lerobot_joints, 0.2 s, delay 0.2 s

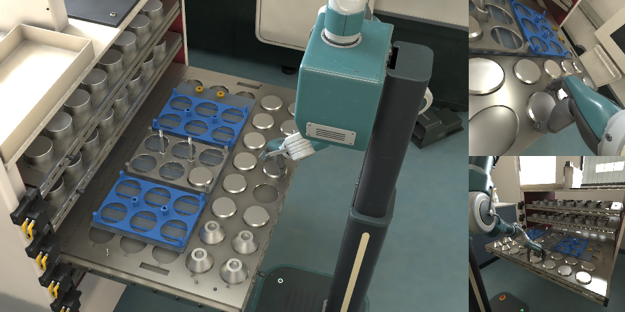R joints -40 20 -20 110 -40 -65 97, 199 -220 28, 1 -1 -100, 62 -78 1, 68, tips 15 3 125, 24 86 126, 6 86 125, -10 40 59, -21 40 53. Torso joints 813. Base. Camera -23 999 1394, 19 -66 -73, -96 -29 1
{"j1.pos": -40.0, "j2.pos": 19.7, "j3.pos": -20.0, "j4.pos": 110.0, "j5.pos": -40.1, "j6.pos": -64.7, "j7.pos": 96.8, "grip.pos": 71, "thumb_x.pos": 15.1, "thumb_y.pos": 2.7, "thumb_z.pos": 124.8, "index_x.pos": 24.2, "index_y.pos": 86.1, "index_z.pos": 125.5, "middle_x.pos": 6.1, "middle_y.pos": 85.6, "middle_z.pos": 125.0, "ring_x.pos": -9.6, "ring_y.pos": 39.7, "ring_z.pos": 58.6, "little_x.pos": -21.1, "little_y.pos": 39.9, "little_z.pos": 53.4, "t1.pos": 812.9, "forward.pos": 0.0, "left.pos": 0.0, "turn_left.pos": 0.0}

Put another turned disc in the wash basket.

{"j1.pos": -35.1, "j2.pos": 23.3, "j3.pos": -20.6, "j4.pos": 118.0, "j5.pos": -32.7, "j6.pos": -70.5, "j7.pos": 86.1, "grip.pos": 55, "thumb_x.pos": 17.0, "thumb_y.pos": 40.4, "thumb_z.pos": 119.9, "index_x.pos": 22.1, "index_y.pos": 67.4, "index_z.pos": 123.5, "middle_x.pos": 6.1, "middle_y.pos": 68.0, "middle_z.pos": 121.2, "ring_x.pos": -10.5, "ring_y.pos": 41.5, "ring_z.pos": 56.7, "little_x.pos": -21.2, "little_y.pos": 41.1, "little_z.pos": 51.4, "t1.pos": 813.1, "forward.pos": 0.0, "left.pos": 0.0, "turn_left.pos": 0.0}
